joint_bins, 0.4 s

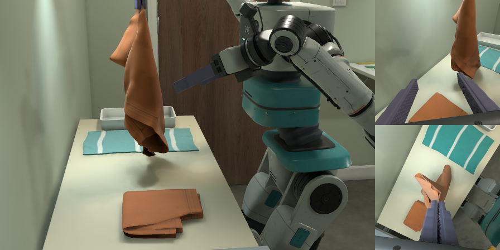R joints 142 -11 -127 36 -25 109 111, 460 10 1257, 1 1 -100, -94 -34 -1, 2. L joints 148 124 -110 129 -63 77 -27, 359 333 1106, 62 -62 -47, -71 -71 0, 81. Torso joints 343. Base. Camera 512 1385 1344, -13 -94 -30, -99 13 0

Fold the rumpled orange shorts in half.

128 128 128 128 128 128 128 3 128 128 128 128 128 128 128 161 128 128 128 128
